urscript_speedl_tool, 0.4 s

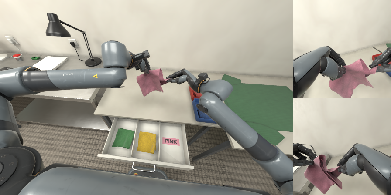R 120 338 408, -85 46 24, 22 -9 97, 0, tips 15 40 124, 24 51 125, 6 48 124, -14 43 57. L 3 299 422, 44 89 14, 0 16 -99, 0, tips 19 -44 121, 25 -59 125, 6 -55 123, -14 -43 57. Base. Head 6 50. Camera 1485, 0 77 64, 100 0 0

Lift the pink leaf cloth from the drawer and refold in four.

speedl(in_tool([0.052, 0.013, -0.037, 0.20, -0.48, -0.30]), a=5) # right
rq_move(255) # right
set_thumb([0.000, 0.000, 0.000]) # right
set_index([0.000, 0.000, 0.000]) # right
set_middle([0.000, 0.000, 0.000]) # right
set_ring([0.000, 0.000, 0.000]) # right
speedl(in_tool([-0.019, 0.002, 0.024, 0.01, 0.36, -0.14]), a=5) # left
rq_move(255) # left
set_thumb([0.000, 0.000, 0.000]) # left
set_index([0.000, 0.000, 0.000]) # left
set_middle([0.000, 0.000, 0.000]) # left
set_ring([0.000, 0.000, 0.000]) # left
set_base([0.000, 0.000, 0.000])
set_head([0.00, 0.00])
